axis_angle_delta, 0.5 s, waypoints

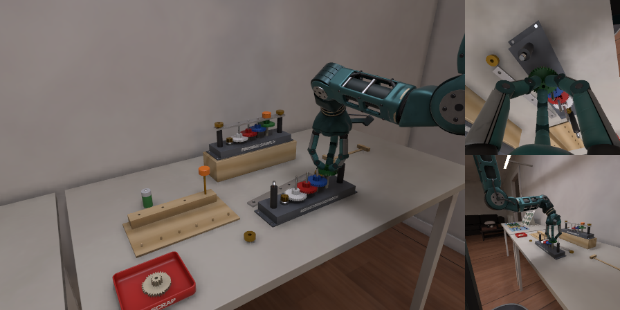R 409 -5 897, 0 0 -100, -56 83 0, 10, tips 0 -11 152, 12 7 152, -13 7 152. Base. Camera -151 546 1257, 83 -39 -40, -44 -90 -3

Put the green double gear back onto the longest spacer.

position: 0.0 0.0 -0.3; gripper: 0.0; thumb: 0.0 1.4 -0.7; index: -2.0 -1.0 -1.3; middle: 2.1 -1.1 -1.3
base: 0.0 0.0 0.0
